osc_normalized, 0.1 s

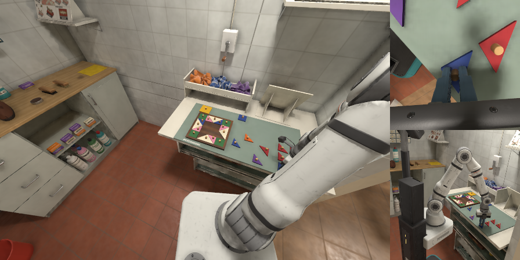R 318 -271 31, 0 0 -100, 66 -75 0, 11. Base. Camera 1 156 662, 64 5 -76, 8 -100 0

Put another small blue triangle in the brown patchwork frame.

[0.001, 0.000, 0.118, 0.000, 0.000, 0.000, 1.00, 0.000, 0.000, 0.000]
